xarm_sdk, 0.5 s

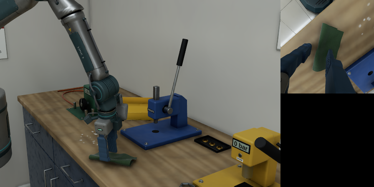R 455 -347 922, 16 12 -98, 80 57 20, 47. Camera -44 -1303 1439, 52 81 -27, 84 -54 0
arm.set_servo_cartesian([455.5, -347.5, 921.9, 168.3, -0.5, 125.5])
arm.set_gripper_position(440)

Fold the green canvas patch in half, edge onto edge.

arm.set_servo_cartesian([458.9, -345.8, 919.6, 174.9, -0.1, 125.5])
